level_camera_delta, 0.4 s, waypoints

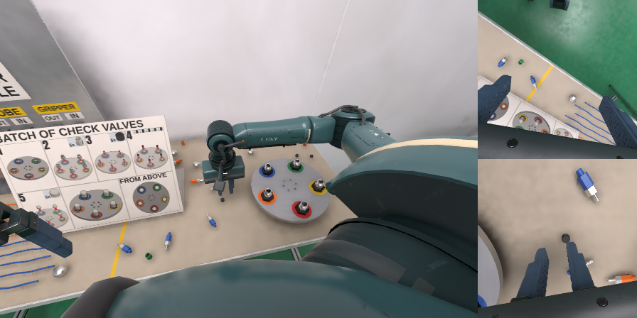R -42 468 335, 0 100 0, -98 0 -21, 24. L -295 265 59, 0 100 0, -83 0 -56, 110. Base. Head -34 45. Camera 531, 0 70 71, 100 0 0

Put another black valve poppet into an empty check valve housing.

R488530501500500500500 L500500500 B500500500 E504500
